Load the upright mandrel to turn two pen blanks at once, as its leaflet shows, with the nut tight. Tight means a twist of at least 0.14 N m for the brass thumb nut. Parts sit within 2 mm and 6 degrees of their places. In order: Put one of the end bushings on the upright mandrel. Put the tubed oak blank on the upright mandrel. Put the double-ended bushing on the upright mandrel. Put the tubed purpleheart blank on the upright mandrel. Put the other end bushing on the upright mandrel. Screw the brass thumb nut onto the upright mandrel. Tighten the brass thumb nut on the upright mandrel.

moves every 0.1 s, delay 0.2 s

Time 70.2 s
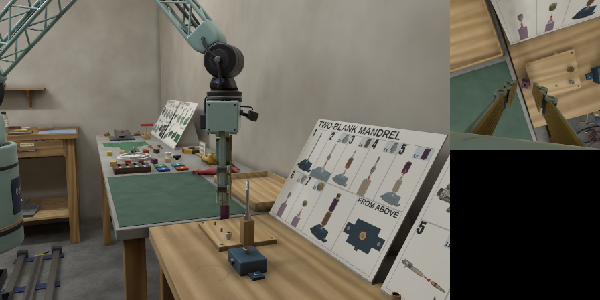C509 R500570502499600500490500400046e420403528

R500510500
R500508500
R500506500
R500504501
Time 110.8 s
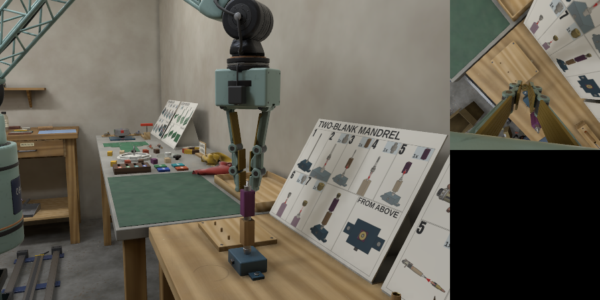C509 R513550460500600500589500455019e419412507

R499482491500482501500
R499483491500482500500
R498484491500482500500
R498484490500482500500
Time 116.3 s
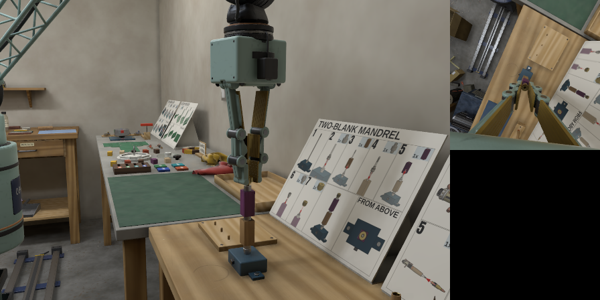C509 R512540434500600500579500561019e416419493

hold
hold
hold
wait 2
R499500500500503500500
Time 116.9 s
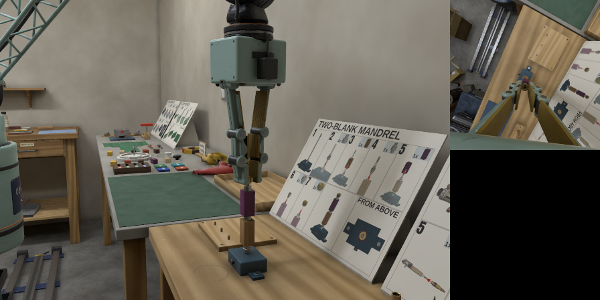C509 R512540434500600500579500561019e416419493

R499501500500509500500
R499501500500516500500
R499502500500522501500
R499502500500526501500
R499502500500528500500
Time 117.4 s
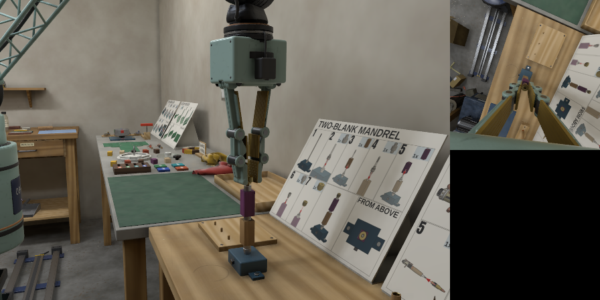C509 R512540434500600499586500551019e416419493

R499501500500529500500
R499501500501530500500
R499501500501530501500
R499502500500529500500
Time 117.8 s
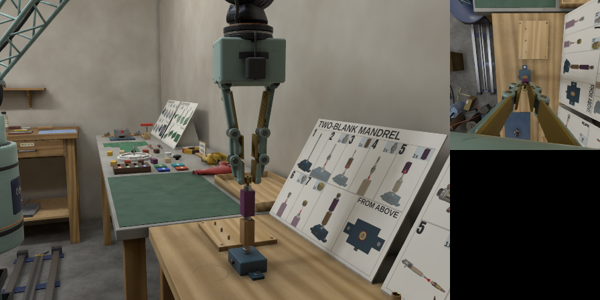C509 R512540434500600499600500508019e416419493

R499502500500529501500
R499501500500530500500
R499501500500530501500
R499501500500529500500
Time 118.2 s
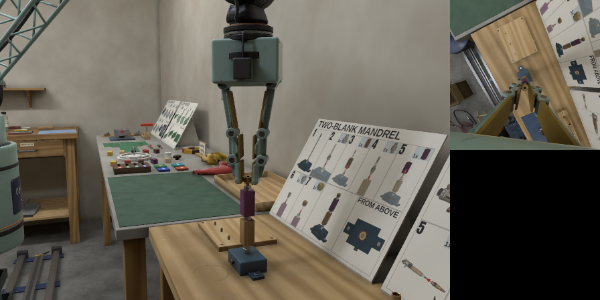C509 R512540434500600500594500466019e416419493

R499501500500529500500
R499502500500529500500
R499501500500530501500
R499502500500530501500
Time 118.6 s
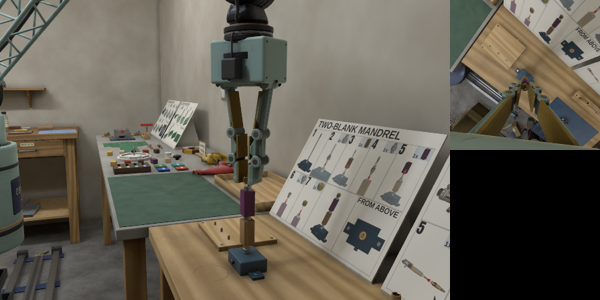C509 R512540434500600500575500434019e416419493

R499501500500529500500
R499501500500529500500
R499501500501529500500
R499502500501530501500
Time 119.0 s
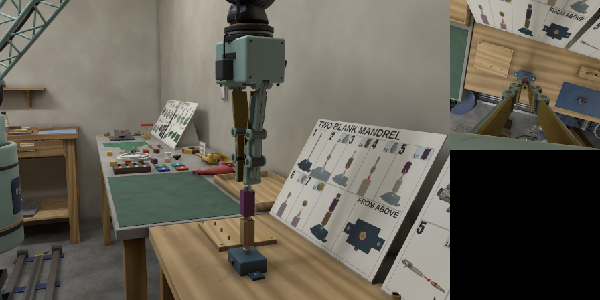C509 R512540434500600500536500407019e416419493

R499502500500530501500
R499501500500529501500
R499501500500529500500
R499501500500530500500
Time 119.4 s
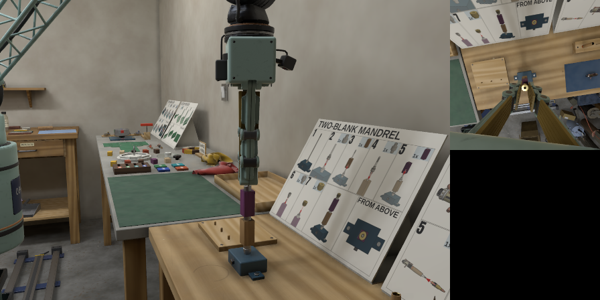C509 R512540434499600500494500400019e417420493

R499501500500530500500
R499502500500529500500
R499501500500529500500
R499501500500530500500
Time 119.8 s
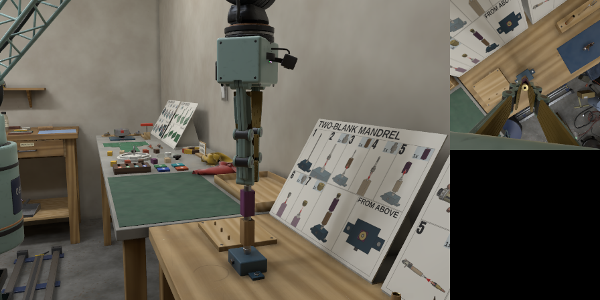C509 R512540433500600500457500410019e417420493

R499501500500529500500
R499502500500529500500
R499502500500530501500
R499501500501530501500
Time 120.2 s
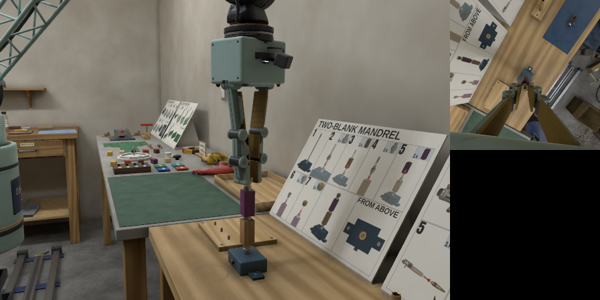C509 R512540433500600500421500439019e416419493

R499501500501529500500
R499501500500529500500
R499501500500529500500
R499501500500529500500
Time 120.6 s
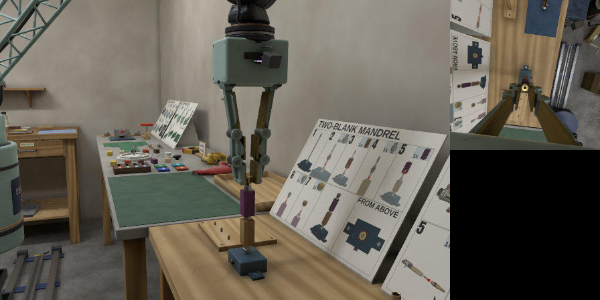C509 R512540433500600501402501478019e417420493

R499501500500530500500
R499502500500530501500
R499502500500530501500
R499501500500529500500
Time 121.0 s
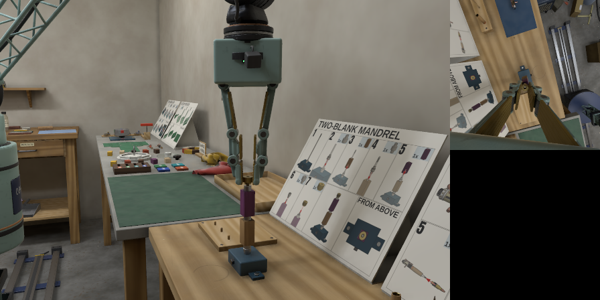C509 R512540433501600500402500521019e417420493

R499501500500529500500
R499501500500529500500
R499501500500529501500
R499501500500530500500
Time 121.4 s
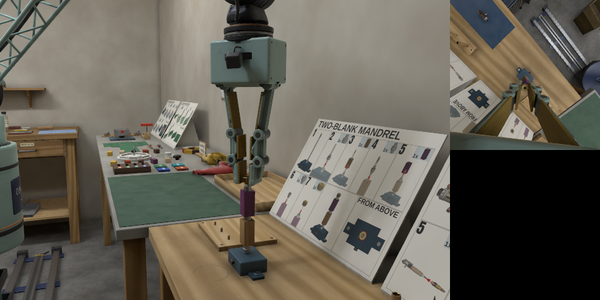C509 R512540433501600500420500559019e416419493

R499502500500530500500
R499501500500529500500
R499501500501529501500
R499501500500529501500
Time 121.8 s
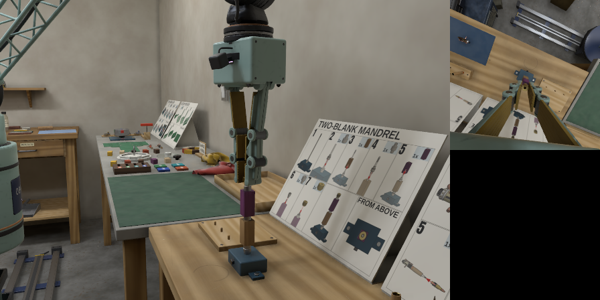C509 R512540433501600500452501588019e416419493

R499502500500529500500
R499501500500527500500
R499501500500524500500
R499501500500519501500
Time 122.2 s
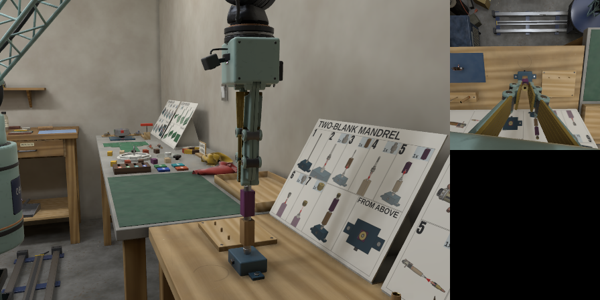C509 R512540433501600500492500600019e416419493

hold
hold
R499501500500500500500
hold
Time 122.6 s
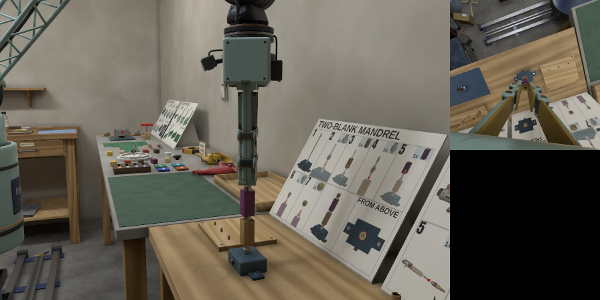C509 R512540433500600500513500599019e417420493

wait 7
R500500500500500500515
R500500500500500500511
hold
hold
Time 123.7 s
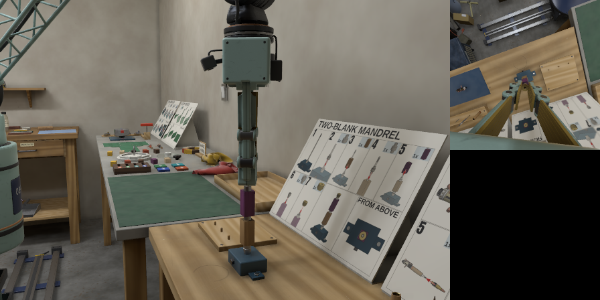C509 R512540433501600500513500599019e416419493

hold
hold
hold
R500500500500495500500
R500500500500481500500
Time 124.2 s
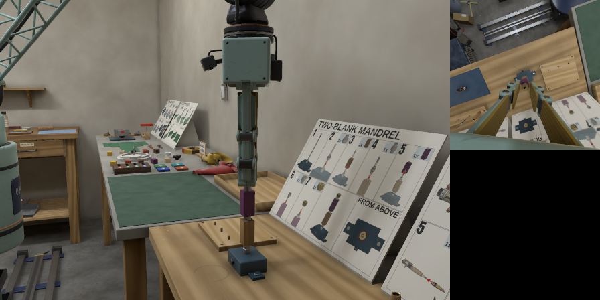C509 R512540433501600500513500599030e416419493

R500500500500469500500
R500500500500464500500
R500500500500464500500
R500500500500464500500
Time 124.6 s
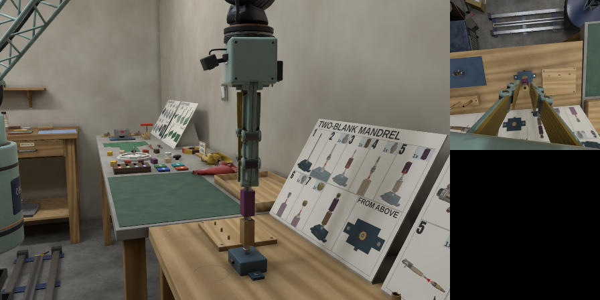C509 R512540433501600500476500597030e416419493

R500500500500464500500
R500500500500465500500
R500500500500465500500
R500500500500464500500
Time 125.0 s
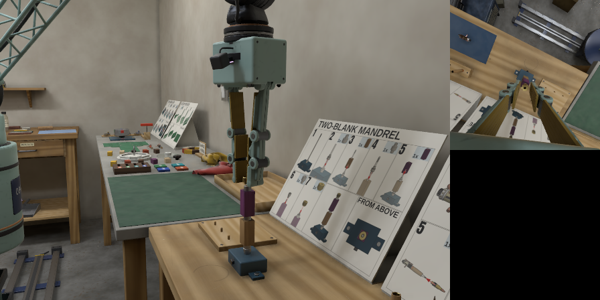C509 R512540433501600500435500576030e416419493

R500500500500464500500
R500500500500464500500
R500500500500464500500
R500500500500465500500
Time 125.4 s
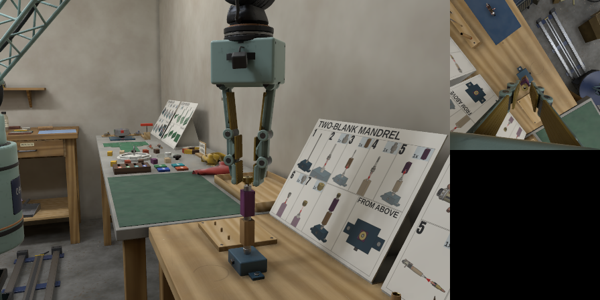C509 R512540433501600500404500526030e417420493

R500500500500465500500
R500500500500464500500
R500500500500464500500
R500500500500464500500
